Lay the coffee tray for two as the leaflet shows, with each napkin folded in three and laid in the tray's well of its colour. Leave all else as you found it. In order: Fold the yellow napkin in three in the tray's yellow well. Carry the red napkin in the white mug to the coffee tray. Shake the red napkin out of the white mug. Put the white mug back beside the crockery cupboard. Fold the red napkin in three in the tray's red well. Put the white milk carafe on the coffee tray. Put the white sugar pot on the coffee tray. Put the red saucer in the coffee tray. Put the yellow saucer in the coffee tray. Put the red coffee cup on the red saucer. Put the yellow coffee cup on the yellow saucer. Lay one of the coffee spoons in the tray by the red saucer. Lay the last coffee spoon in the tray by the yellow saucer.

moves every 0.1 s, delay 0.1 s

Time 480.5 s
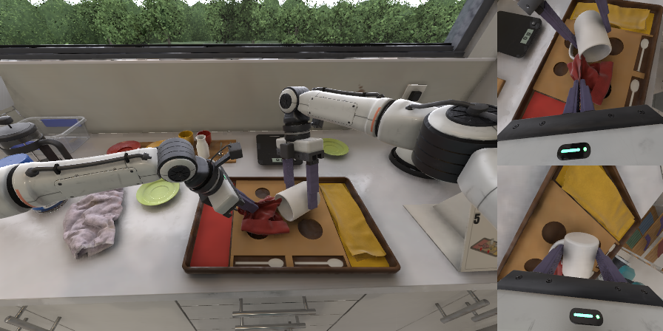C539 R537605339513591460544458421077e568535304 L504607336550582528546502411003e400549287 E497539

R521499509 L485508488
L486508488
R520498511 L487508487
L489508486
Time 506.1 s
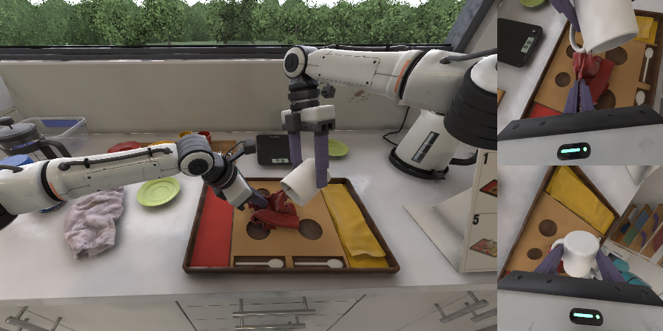C539 R539587337515591462539459418075e571522301 L512610340551582528546502411004e409552289 E497539

R509496500 L486515501
R508496500 L487514500
R507497500 L489512500
R507498500 L490510501
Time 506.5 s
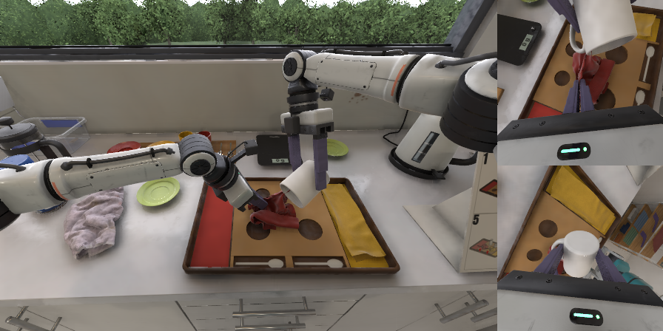C539 R539589337515591462539459418075e570524301 L512611339549583527546502411004e410552289 E497539

R506499500 L491508501
R505500500 L492507500
R504501500 L493506500
R503501500 L495504501
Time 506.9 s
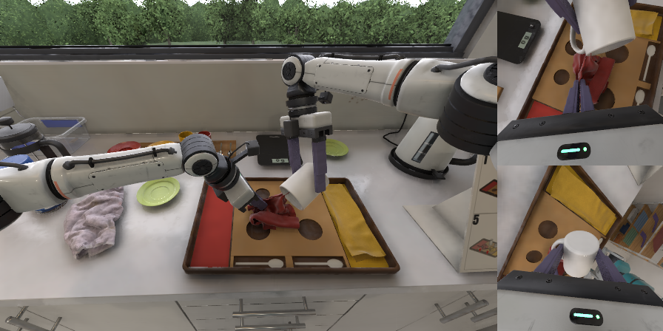C539 R539591337516591461539458418075e570525301 L512612339547584527547502412004e410552290 E497539

R503502500 L496503501
R503502500 L497502500
R502501500
hold
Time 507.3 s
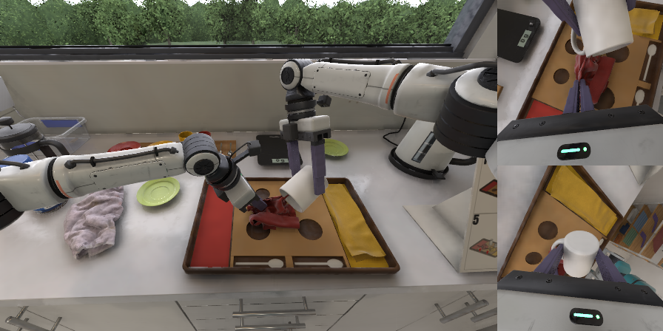C539 R540593337517591461539458418075e570526301 L511612339546585527548502412004e411551290 E497539

hold
hold
R502499500500500501500 L498501500
R502501500500501502500 L497501500500500500500
R501505501500501505500 L497500499501500499500
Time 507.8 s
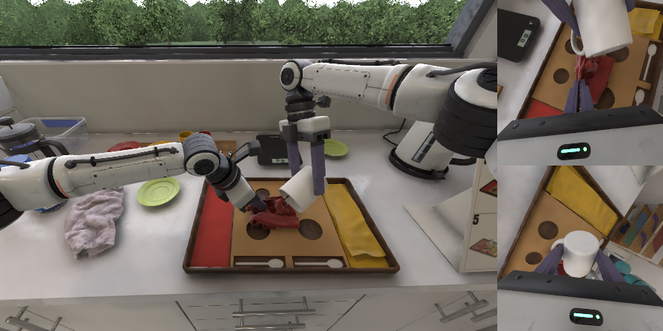C539 R540593337515591461539458418075e571526301 L511612339546585527547502412004e411551290 E497539

R500508501500502508500 L497500498501500498500
R500510501500502510500 L497499498501500498500
R499510500501502510500 L497498498501500497515
R498511501501502511500 L497499497501500497503
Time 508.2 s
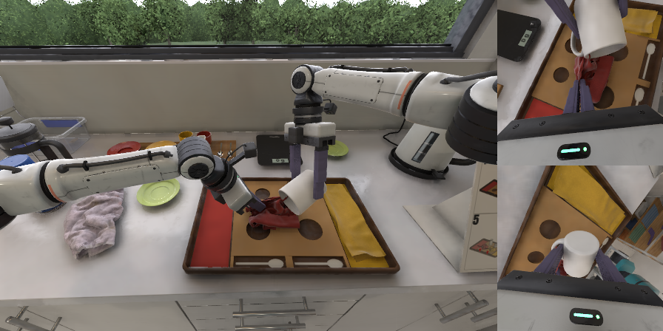C539 R539597337503592461542464417075e579529301 L510612338548583528547502412004e407552288 E497539

R498510501500503511500 L498499497501500497500
R499511501500503511500e516507497 L499498497501500497500
R499511501500502511500 L498498497501501496500
R499510501500502510500 L498498498501501496500
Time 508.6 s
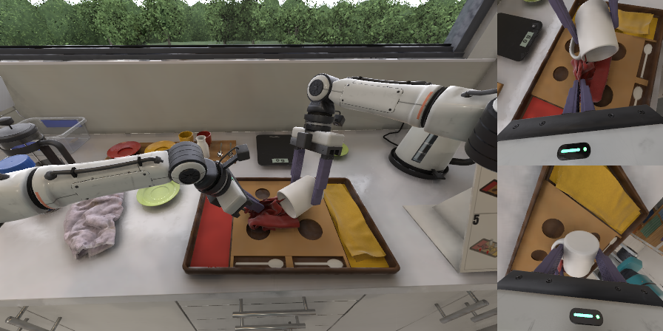C539 R539603338486591462544471415075e586533299 L509611337552580529547501412004e404554286 E497539

R498509501501502509500 L498499498
R499507501501501507500 L499499498500500498500
R500504500500501504500 L499500498
hold
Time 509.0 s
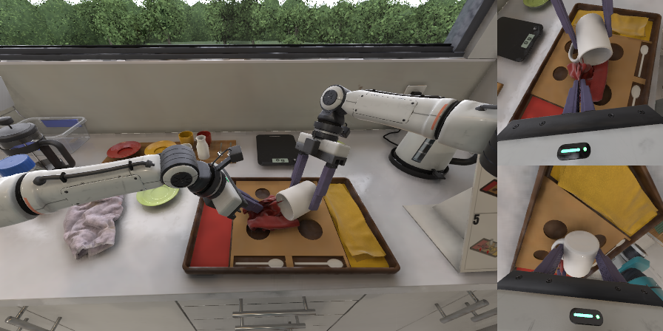C539 R538607338474589463545477414075e591536298 L509610336556578530547500412004e401555284 E497539

L499500500
R500499500500500500500
L500499500501500500500
hold
hold
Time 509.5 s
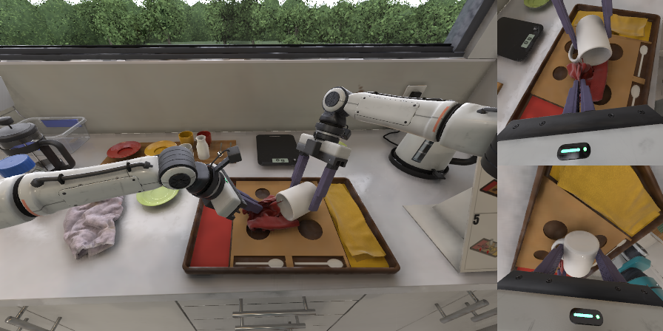C539 R538607338474589463545477414075e591536298 L508610336556577530547501412004e401555284 E497539

hold
R500500500 L499500500
R500501500
R500502500
R500502501
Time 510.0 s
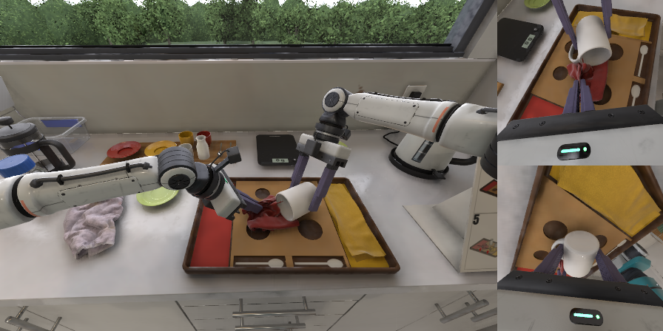C539 R538607338474589463545477414075e591537298 L508610336556577530547501412004e401555284 E497539

R500502501 L500500500
R500502500
hold
R500499500
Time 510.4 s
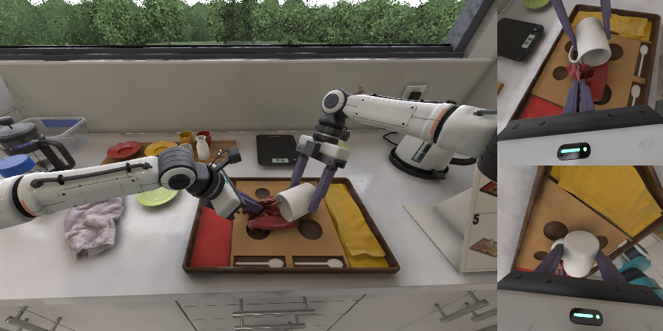C539 R537605337473589463544477413075e589535297 L508608336556577530546501411004e400552285 E497539

hold
hold
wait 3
R501500500500500500514
R501500500500500500507
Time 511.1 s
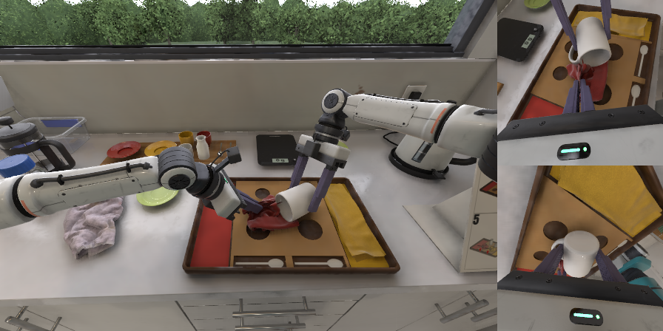C539 R538608338474589463545477414075e591537298 L508610336556577530547501412004e401555284 E497539

hold
hold
R500500500
hold
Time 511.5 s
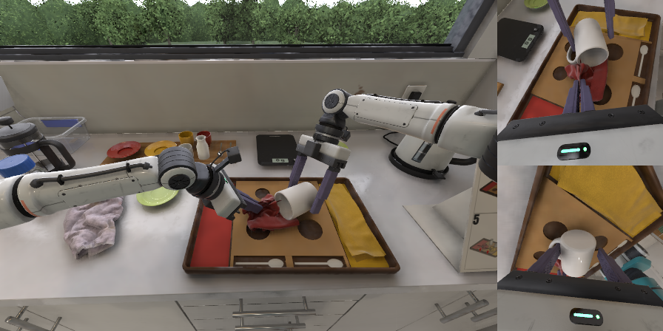C539 R538608338473589463545477414082e591537298 L508610336556577530547501412004e401555284 E497539

hold
hold
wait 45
R500500500501500499500
R499500499503500498500
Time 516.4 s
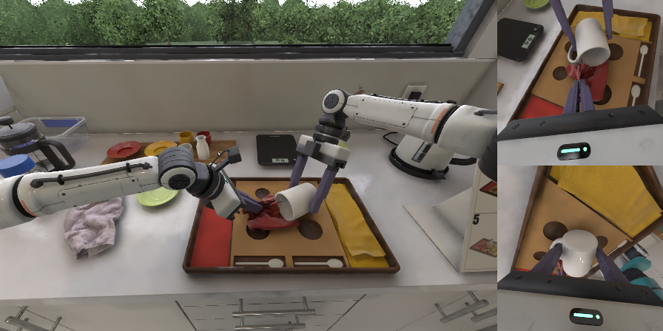C539 R538608338474589463545477414082e591537298 L508610336556577530547501412004e401555284 E497539

R498500499505500497500
R498500498506499496500
R498500499506499495500
R498501499506499494500
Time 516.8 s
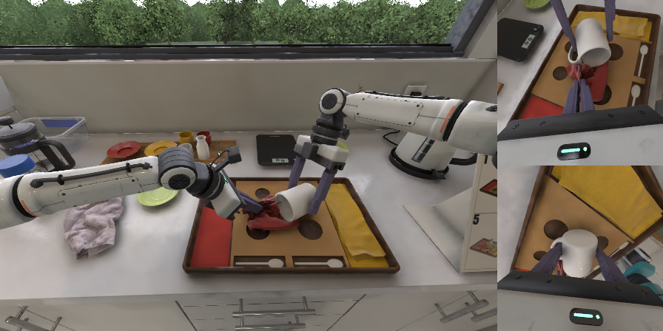C539 R537608338480593471545482412082e593534297 L508610336556577530547501412004e401555284 E497539

R498501499507499494500
R498502499507499495500
R498503499507499495500
R498503499507499494500
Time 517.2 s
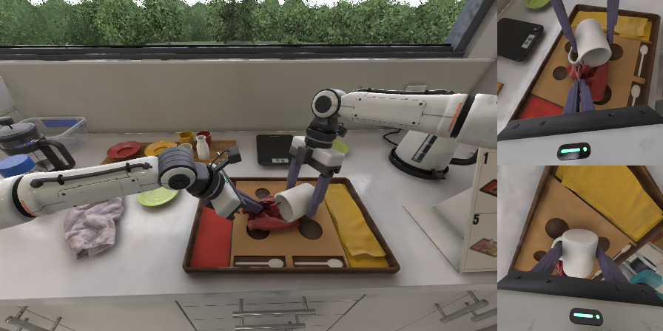C539 R536606337488597481544488411082e593528295 L508608336556577530546501411004e400552285 E497539

R498503500506499494500
R499503500506499495500
R499503500507499495500
R500503500506499495500
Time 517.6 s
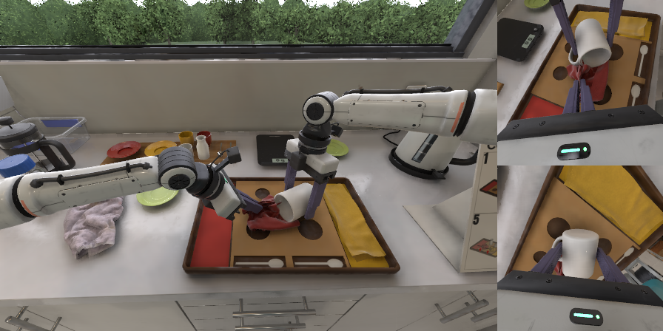C539 R536610337497600491545493411082e593528296 L508610336556577530547501412004e401555284 E497539

R499505500504499496500
R499506500503499497500
R500506500502500498500
R499505500501500499500e497497501
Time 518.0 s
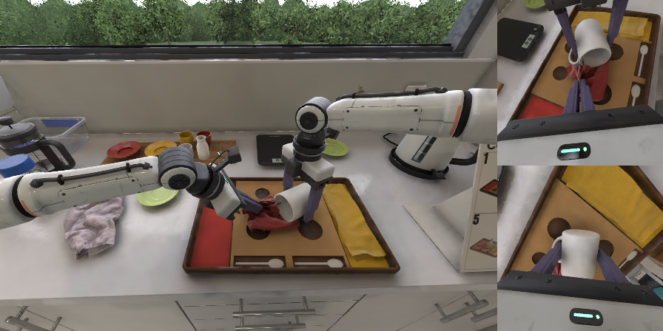C539 R536612337502600496545495411082e592527296 L508610336556577530547501412004e401555284 E497539

R499504500
R499503500501500500500
hold
R500501500
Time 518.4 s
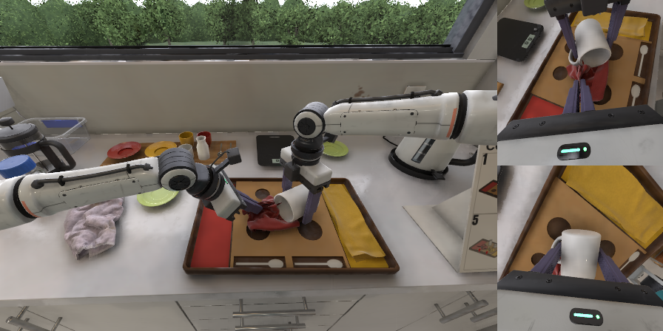C539 R535612337502600497545496411082e590524295 L508608336556577530546501411004e400553285 E497539

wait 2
R500500500500500500460 L500502500
R500500500500500499460 L500503500
R500500500500500499460 L500504500
R500500500500500500500 L500504500
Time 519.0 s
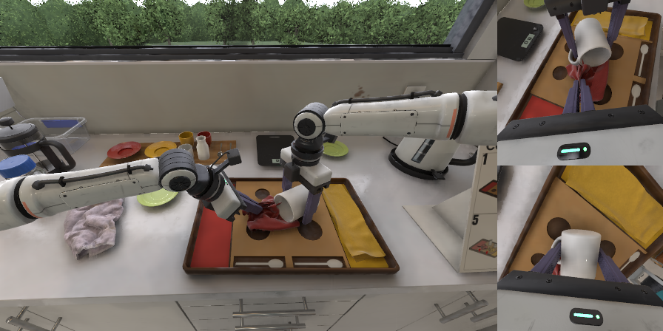C539 R535612337503600497545496411079e590524296 L508609336556577530546501411004e400553285 E497539

R500500500500500501490 L500504500
R500500500500500500490 L500503500
R500500500500500500490 L500502500
hold
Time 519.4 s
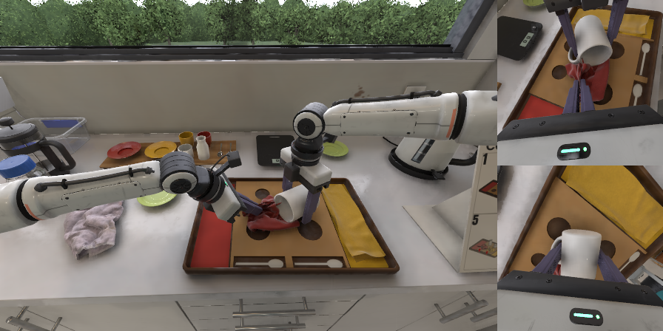C539 R535612337503600497545496411079e590524295 L508611336556577530546501411004e400554285 E497539

hold
hold
hold
L500501500500500500509
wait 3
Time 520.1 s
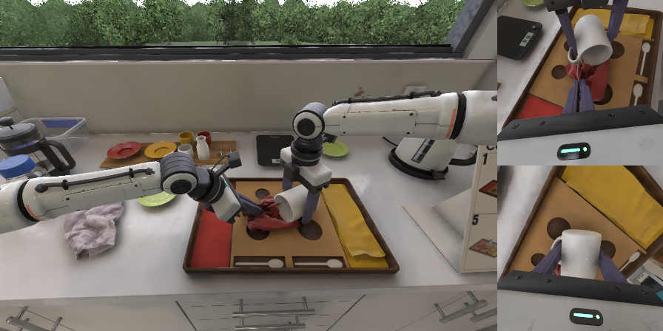C539 R535612337503600497545496411079e590524295 L508611336556577530546501411012e400554285 E497539

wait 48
L500500500500500500493
L500500500500500500493
L500500500500500500493
hold
hold
hold
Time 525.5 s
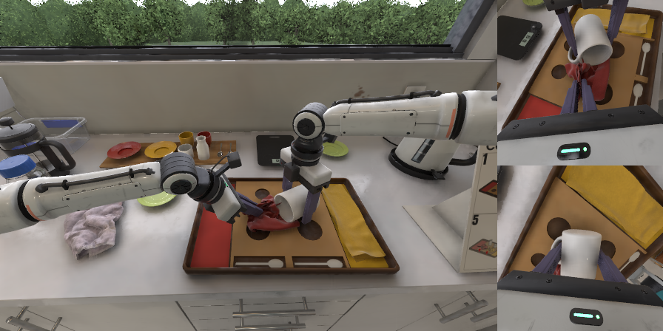C539 R535614337503600497546496411079e591527296 L508613336556577530547501412004e401557284 E497539

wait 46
L500500500500500500516
hold
hold
hold
hold
hold
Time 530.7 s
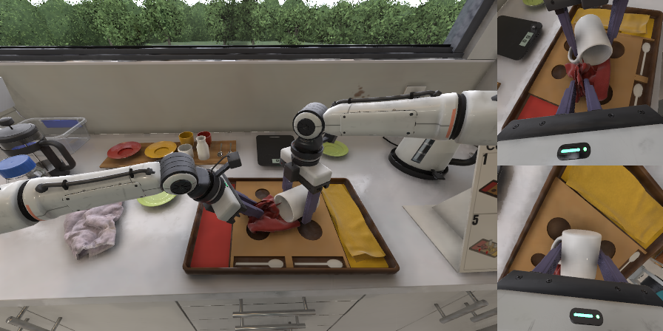C539 R535614337503600497546496411079e591527296 L508613336556577530547501412020e401557284 E497539

hold
hold
L500500500500500500490
L500500500500500500490
L500500500500500500490
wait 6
L500500500500500500495
L500500500500500500495
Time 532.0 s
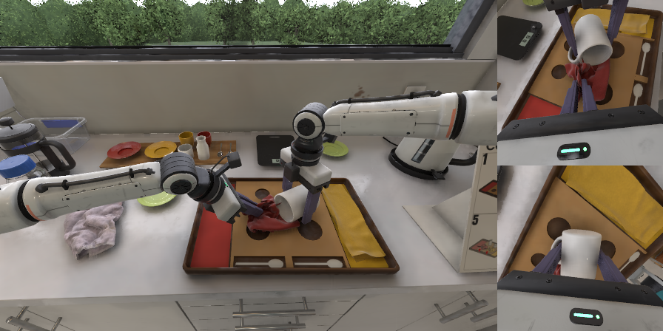C539 R535614337503600497546496411079e591527296 L508613336556577530547501412010e401557284 E497539

L500500500500500500495
L500500500500500500495
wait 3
L500500500500500500490
hold
hold
R501498500 L498500498
R502496501 L496499497
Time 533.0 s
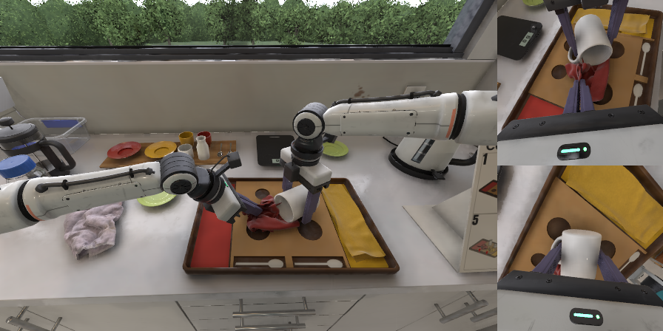C539 R535614337503600497546496411079e591527296 L508613336556577530547501412003e401557284 E497539

R502494501 L495499497
R502494501 L496499497
R502495501 L495500497
R503495502 L494501497
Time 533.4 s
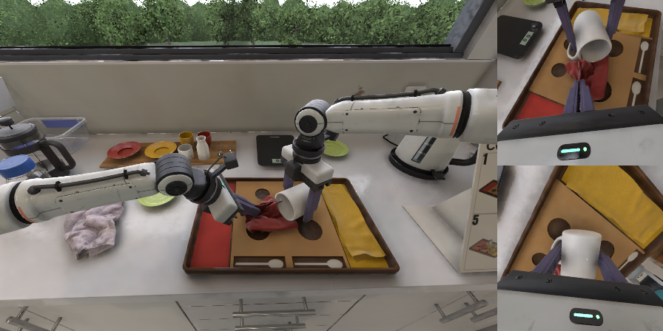C539 R536613337502600497546496411079e592526296 L507613334556577530547501412003e399556283 E497539

R505494502 L493501497
R506494502 L493501496
R507494503 L492501495
R507494504 L490502496
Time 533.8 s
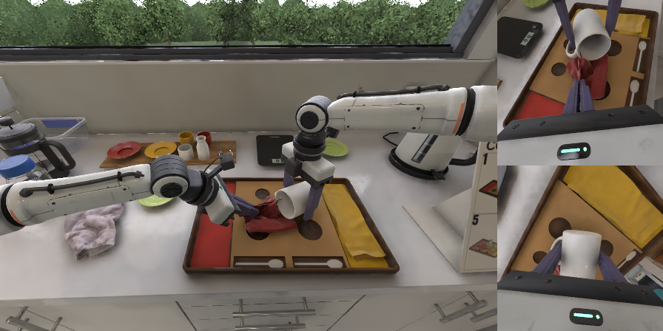C539 R536611337502600496547496412078e592526296 L506612333557576531546501411003e398556281 E497539

R508493505 L489503496
R509493505 L488505495
R510493506 L487505494
R511492506 L486506494
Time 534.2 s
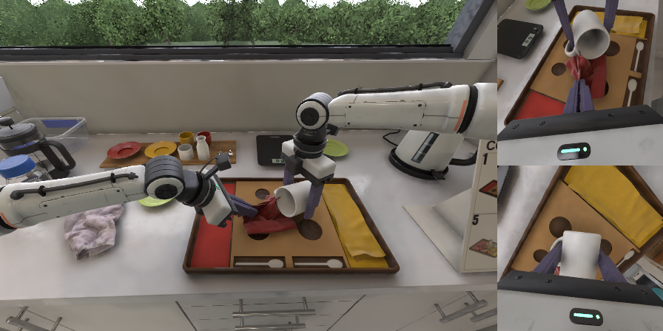C539 R535609337501600496549495413078e592525296 L505611333559575531546501411003e396556280 E497539

R512491507 L485507494
R513491508 L484508494
L484509494
L485510495
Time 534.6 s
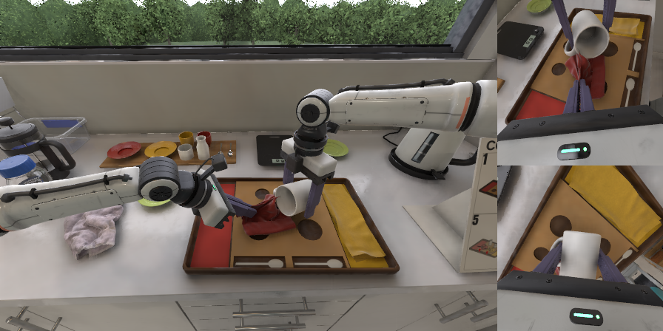C539 R535608337501600495550495413078e592525296 L504610332560574532546501411003e394556279 E497539

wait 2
R515495509 L484510496
R515494509 L482511496
R516494509 L481511496
R517494509 L480512497
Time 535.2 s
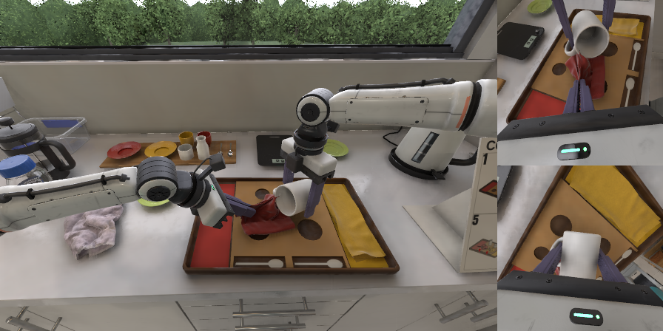C539 R535607336501600495550495414078e592525295 L504609332560573532546501411003e394556279 E497539

R518494510 L480513497
R519494510 L479513496
R519494510 L478513496
R520493510 L477514496
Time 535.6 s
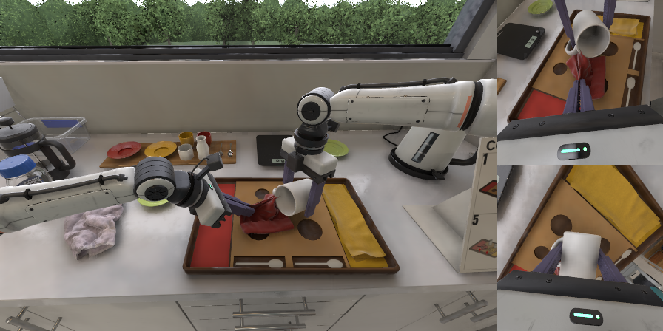C539 R535607336501600495551495414078e592525295 L503609332561573532545501411003e393557278 E497539

R521493510 L476514497
L475514497
R522494510503507497460 L475514497
R522494510502507496500 L476514497
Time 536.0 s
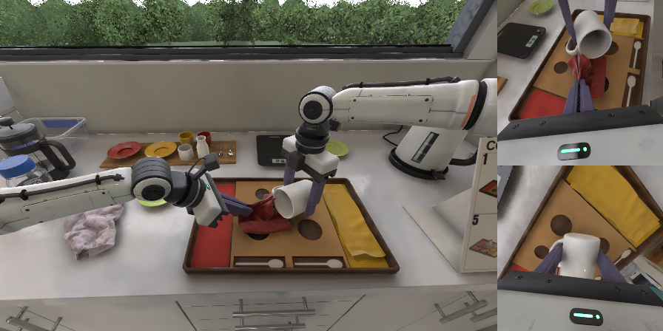C539 R535606336499600495551496414076e593524295 L502609333561572532545501411003e392557277 E497539

R522494511 L476514497
hold
hold
hold
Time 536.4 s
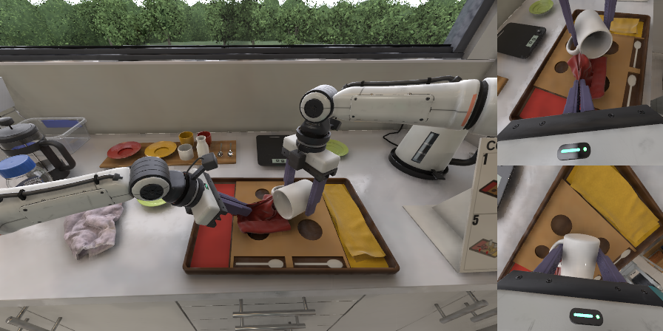C539 R535606336499600494551495414075e593525295 L501609333562572531545501411003e392557277 E497539

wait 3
R522495510 L477514496
R523495510 L476514496
R523495511 L475515495
R524494511 L474515495
L473515495
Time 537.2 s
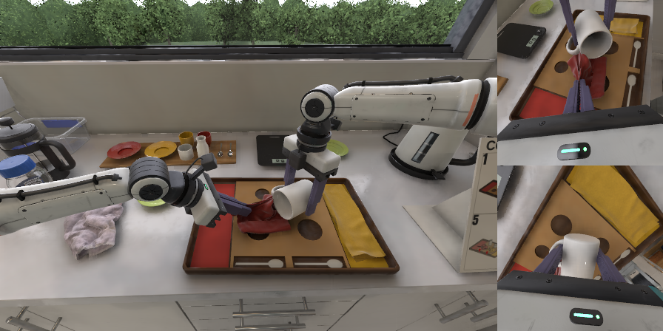C539 R535606337499600494552496415075e593525295 L501609332562572532545501411003e391557276 E497539

R525494512 L473516495
L473516495
R526494512 L472516495
hold
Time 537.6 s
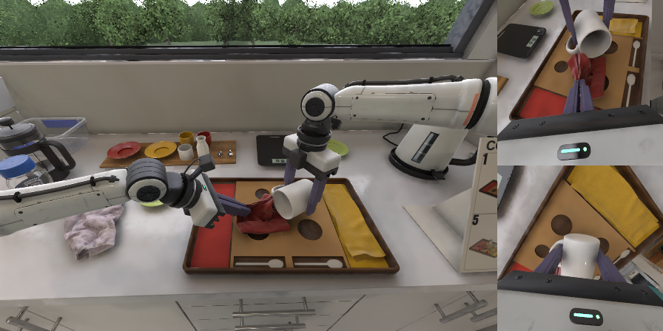C539 R535605337499600494552496415075e594525295 L500609332562571532545501411003e391557276 E497539

hold
L473517496
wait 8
R526493512 L472517506
R526492512 L471517516
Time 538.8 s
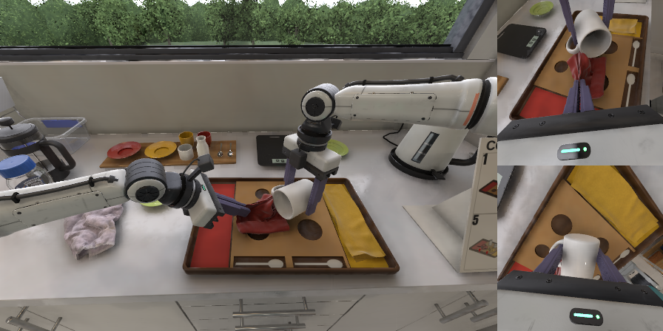C539 R535605336498600494552496415075e594524295 L500609332563571532545501410003e391557276 E497539

R525489512 L471517518
R524486510 L471517517
R524483508 L472518514
R523481506 L473518510
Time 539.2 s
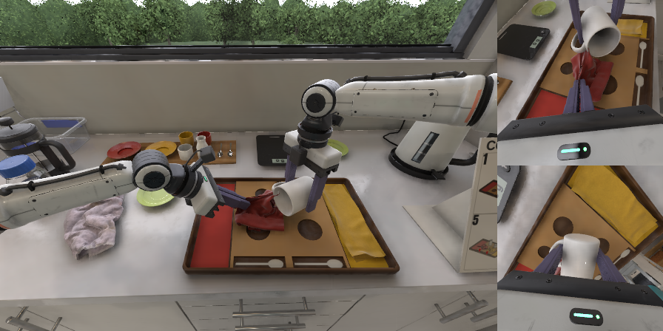C539 R536603338499600495550496413076e593523294 L501609339563571530543499410004e394557279 E497539

R522479505e507487492 L475519505
R522479505 L476520500e497493500
R521479505 L476521493
R520480505 L477522489
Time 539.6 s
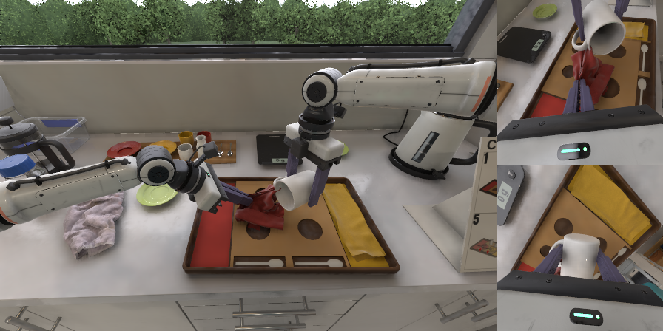C539 R537598338501600495549495413075e592520294 L502608340564571531543500410004e394556279 E497539

R519482506 L479524484
R518484507 L480525480
R518486509 L481525478
R518489510 L482525476
